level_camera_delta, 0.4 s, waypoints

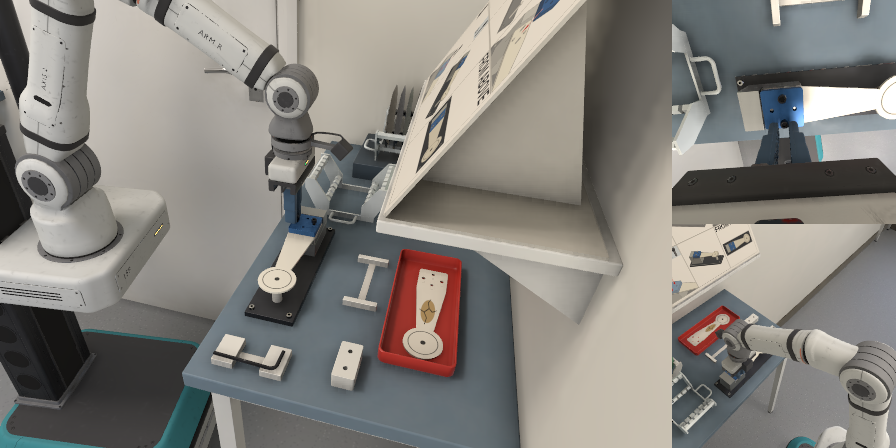R -57 475 711, 0 100 -1, -25 -1 -97, 12. Camera 553, 2 57 82, 100 -4 0

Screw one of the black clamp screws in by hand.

R518500494501500500499
